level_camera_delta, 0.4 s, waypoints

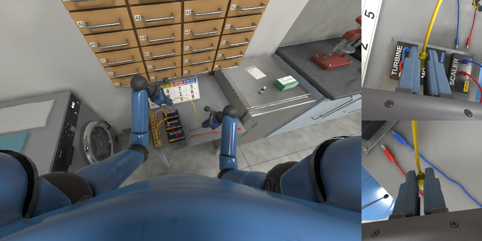R 156 705 377, -43 89 14, 32 1 95, 12. L -64 561 453, 53 82 21, 30 5 -95, 12. Base. Camera 794, 0 86 50, 100 0 0

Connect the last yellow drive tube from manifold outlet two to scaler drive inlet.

R500500501500500500488 L500500501500500500488 B477564436
